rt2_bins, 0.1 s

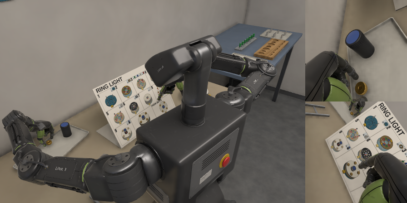R 328 -230 1040, 0 2 -100, 71 71 1, 72, tips 15 -12 123, 15 105 124, 7 44 75, -10 40 67, -21 39 59. L 650 260 870, 0 0 -100, -56 83 0, 21, tips 14 -22 124, 15 -72 126, 7 -44 74, -10 -41 66, -21 -39 60. Base. Camera -294 404 1614, 64 -53 -55, -65 -76 -2

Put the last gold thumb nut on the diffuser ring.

0 128 128 128 128 128 128 65 128 128 128 128 128 128 128 128 128 128 128 128 128 128 128 128 128 126 128 128 128 200 128 128 128 128 128 128 128 128 128 128 128 128 128 128 128 128 128 128
